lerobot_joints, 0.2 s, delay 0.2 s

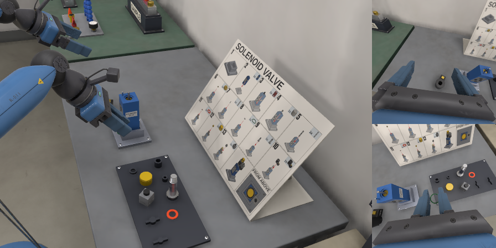R joints -40 -4 101 -31 -73 -126, 472 -28 153, 62 -12 -78, -19 -98 1, 23. L joints 22 -23 121 18 -46 152, 456 310 218, 81 8 -58, 4 -100 -8, 94. Torso joints 845. Base. Camera 284 -674 709, 38 68 -63, 90 -44 7
{"right_j1.pos": -40.2, "right_j2.pos": -3.7, "right_j3.pos": 100.6, "right_j4.pos": -31.2, "right_j5.pos": -72.8, "right_j6.pos": -126.1, "right_grip.pos": 25, "left_j1.pos": 21.6, "left_j2.pos": -23.4, "left_j3.pos": 121.2, "left_j4.pos": 18.3, "left_j5.pos": -45.8, "left_j6.pos": 152.1, "left_grip.pos": 100, "t1.pos": 845.0, "forward.pos": 0.0, "left.pos": 0.0, "turn_left.pos": 0.0}

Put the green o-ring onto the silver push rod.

{"right_j1.pos": -49.3, "right_j2.pos": 4.7, "right_j3.pos": 96.5, "right_j4.pos": -31.6, "right_j5.pos": -78.0, "right_j6.pos": -125.1, "right_grip.pos": 1, "left_j1.pos": 21.6, "left_j2.pos": -23.5, "left_j3.pos": 121.2, "left_j4.pos": 18.4, "left_j5.pos": -45.8, "left_j6.pos": 152.1, "left_grip.pos": 100, "t1.pos": 845.0, "forward.pos": 0.1, "left.pos": 0.1, "turn_left.pos": 0.0}
